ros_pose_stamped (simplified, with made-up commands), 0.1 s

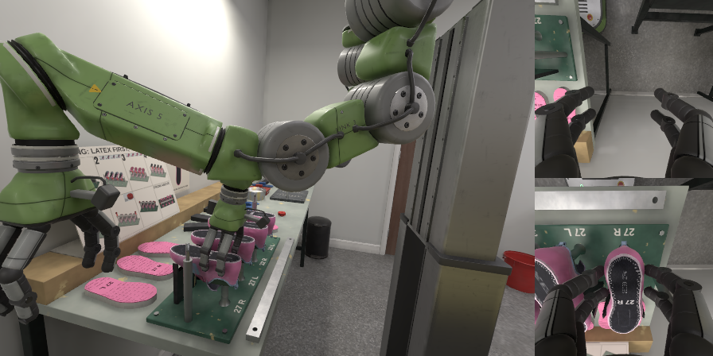R 379 142 921, 18 0 -98, -1 100 0, 52, tips 19 -33 147, 18 35 147, -18 38 146, -18 -32 147. L 481 410 1014, 0 0 -100, 0 100 0, 84, tips 18 50 146, 18 -50 146, -18 -51 146, -18 50 146. Base. Camera 160 631 1219, 23 -96 -18, -97 -24 5
right_pose: {position: {x: 0.3788, y: 0.1421, z: 0.9215}, orientation: {x: -0.007, y: 0.996, z: 0.000, w: 0.089}}
right_gripper: {position: 0.0523}
right_thumb: {thumb_x: 0.0186, thumb_y: -0.0330, thumb_z: 0.1470}
right_index: {index_x: 0.0184, index_y: 0.0353, index_z: 0.1466}
right_middle: {middle_x: -0.0184, middle_y: 0.0381, middle_z: 0.1462}
right_ring: {ring_x: -0.0184, ring_y: -0.0322, ring_z: 0.1469}
left_pose: {position: {x: 0.4810, y: 0.4102, z: 1.0136}, orientation: {x: 0.001, y: -1.000, z: 0.001, w: 0.000}}
left_gripper: {position: 0.0838}
left_thumb: {thumb_x: 0.0183, thumb_y: 0.0500, thumb_z: 0.1462}
left_index: {index_x: 0.0184, index_y: -0.0498, index_z: 0.1460}
left_middle: {middle_x: -0.0184, middle_y: -0.0505, middle_z: 0.1462}
left_ring: {ring_x: -0.0184, ring_y: 0.0499, ring_z: 0.1463}
base: {forward: 0.0000, left: 0.0000, turn_left: 0.000}

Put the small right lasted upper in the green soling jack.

right_pose: {position: {x: 0.3795, y: 0.1385, z: 0.9802}, orientation: {x: -0.007, y: 0.996, z: 0.000, w: 0.088}}
right_gripper: {position: 0.0842}
right_thumb: {thumb_x: 0.0186, thumb_y: -0.0505, thumb_z: 0.1464}
right_index: {index_x: 0.0184, index_y: 0.0528, index_z: 0.1465}
right_middle: {middle_x: -0.0184, middle_y: 0.0554, middle_z: 0.1462}
right_ring: {ring_x: -0.0184, ring_y: -0.0495, ring_z: 0.1464}
left_pose: {position: {x: 0.4806, y: 0.4101, z: 1.0137}, orientation: {x: 0.001, y: -1.000, z: 0.001, w: 0.000}}
left_thumb: {thumb_x: 0.0183, thumb_y: 0.0501, thumb_z: 0.1462}
left_index: {index_x: 0.0184, index_y: -0.0506, index_z: 0.1459}
left_middle: {middle_x: -0.0184, middle_y: -0.0504, middle_z: 0.1463}
left_ring: {ring_x: -0.0184, ring_y: 0.0506, ring_z: 0.1464}
base: {forward: 0.0000, left: 0.0001, turn_left: 0.000}
